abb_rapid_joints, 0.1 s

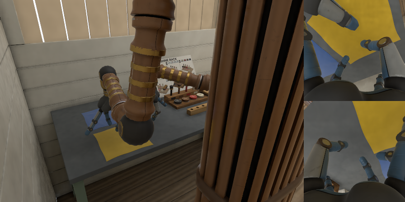R joints 13 11 -57 97 9 -102 30, 489 60 81, 0 0 -100, 96 27 0, 56, tips 0 -38 179, 146 0 157, 0 37 179, -146 0 158. L joints -66 -12 60 109 11 -103 18, 494 269 80, 0 0 -100, -99 -16 0, 56, tips 0 38 179, 146 0 157, 0 -37 179, -144 0 160. Torso joints 573. Base. Camera -389 539 640, 79 -45 -42, -50 -86 -1
T_ROB_R: MoveAbsJ [12.7,10.9,-56.6,96.6,9.3,-102.3,30.0], vmax, fine, tool0;
T_ROB_R: g_MoveTo 55.6;
T_ROB_R: Set_thumb [0.0,-37.8,179.1];
T_ROB_R: Set_index [146.2,-0.2,157.4];
T_ROB_R: Set_middle [-0.2,37.4,178.7];
T_ROB_R: Set_ring [-146.1,0.1,157.5];
T_ROB_L: MoveAbsJ [-65.9,-11.8,60.4,109.4,10.6,-103.2,17.7], vmax, fine, tool0;
T_ROB_L: g_MoveTo 55.6;
T_ROB_L: Set_thumb [0.0,37.8,179.1];
T_ROB_L: Set_index [146.1,-0.1,157.5];
T_ROB_L: Set_middle [-0.3,-37.4,179.4];
T_ROB_L: Set_ring [-143.6,0.0,159.8];
Set_torso [573.3];
Set_base [0.0,0.0,0.0];

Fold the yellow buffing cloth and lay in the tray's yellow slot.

T_ROB_R: MoveAbsJ [12.8,10.8,-56.6,96.7,9.3,-102.3,29.8], vmax, fine, tool0;
T_ROB_R: g_MoveTo 55.7;
T_ROB_R: Set_index [146.0,-0.2,157.3];
T_ROB_R: Set_middle [-0.2,37.5,178.7];
T_ROB_R: Set_ring [-146.3,0.1,157.5];
T_ROB_L: MoveAbsJ [-65.9,-11.8,60.3,109.5,10.5,-103.2,17.9], vmax, fine, tool0;
T_ROB_L: g_MoveTo 55.7;
T_ROB_L: Set_index [145.8,-0.1,157.5];
T_ROB_L: Set_middle [-0.3,-37.5,179.4];
T_ROB_L: Set_ring [-146.7,0.0,156.9];
Set_base [-0.1,26.4,0.0];
